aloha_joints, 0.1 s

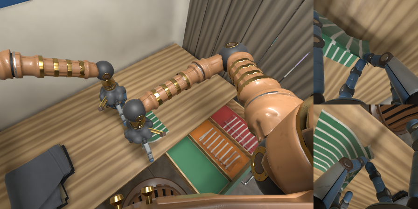R joints 29 75 -115 131 61 -82 5, 392 -14 984, 0 0 -100, -22 98 0, 0, tips 0 -9 180, 115 0 177, 1 11 180, -115 0 177. L joints 28 92 -119 104 83 -61 0, 615 76 986, 0 0 -100, -21 98 0, 1, tips 0 7 179, 126 0 173, 0 -13 179, -115 0 177. Torso joints 504. Base. Head -15 57. Camera 105 -18 1735, 52 -14 -84, -26 -97 0
[0.486, 1.599, -2.081, 1.823, 1.456, -1.071, 0.001, 0.00, 0.000, 0.007, 0.179, 0.126, 0.000, 0.173, 0.000, -0.013, 0.179, -0.115, 0.000, 0.177, 0.502, 1.301, -2.011, 2.279, 1.069, -1.433, 0.081, 0.00, 0.000, -0.009, 0.180, 0.115, 0.000, 0.177, 0.001, 0.011, 0.180, -0.115, 0.000, 0.177, 0.504, 0.000, 0.000, 0.000, -0.261, 0.995]

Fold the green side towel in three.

[0.475, 1.618, -2.053, 1.833, 1.481, -1.093, 0.018, 0.00, 0.000, -0.001, 0.173, 0.129, 0.000, 0.171, 0.000, 0.000, 0.172, -0.116, 0.000, 0.176, 0.526, 1.330, -1.984, 2.317, 1.108, -1.450, 0.079, 0.00, 0.000, 0.001, 0.174, 0.115, 0.000, 0.177, 0.000, -0.004, 0.171, -0.116, 0.000, 0.176, 0.508, 0.000, 0.000, 0.000, -0.262, 0.995]
